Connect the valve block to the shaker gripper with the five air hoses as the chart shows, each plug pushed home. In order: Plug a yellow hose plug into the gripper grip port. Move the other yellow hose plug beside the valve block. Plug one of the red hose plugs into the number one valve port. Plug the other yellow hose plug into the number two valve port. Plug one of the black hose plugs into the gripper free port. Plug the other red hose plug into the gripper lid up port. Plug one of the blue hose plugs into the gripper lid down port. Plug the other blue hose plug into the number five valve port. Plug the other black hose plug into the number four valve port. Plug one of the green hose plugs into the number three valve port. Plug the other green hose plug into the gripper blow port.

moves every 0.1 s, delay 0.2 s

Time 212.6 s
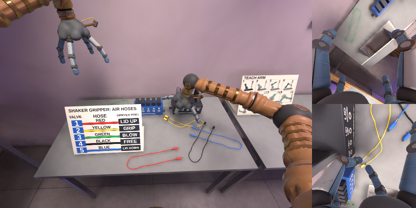C544 R542665406493598517441509420019t500480679i646500658m500519679r354500657e629593329 L411574411500600500600500503196t500610679i610500679m500390679r390500679e368532319

R505516494495486497500
R504518495495486497500
R503521496495487497500
R501524497497490498500
R500525498498493498500e489508505
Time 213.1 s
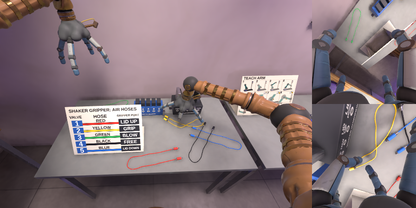C544 R545675403495600504469502405019t500480679i646500658m500519679r354500657e626594331 L411574411500600500600500503196t500610679i610500679m500390679r390500679e368532319

R500523499
R500517500
R500508499
hold
hold
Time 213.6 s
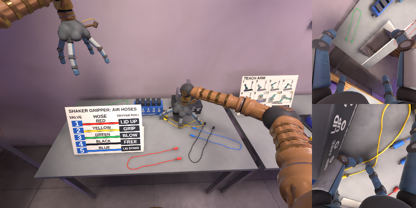C544 R545687402497600500477500403019t500480679i646500658m500519679r354500657e623598332 L411575410500600500600500503196t500610679i610500679m500390679r390500679e368532319

R500501498
R500503497500500501500
R500504497
R501504497
hold
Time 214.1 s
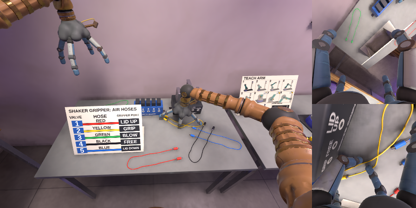C544 R545688402497600500477500403019t500480679i646500658m500519679r354500657e623599332 L411575410500600500600500503196t500610679i610500679m500390679r390500679e368532319

hold
hold
R500500497500501500500
R499500494500502500500
R499500490500504500500
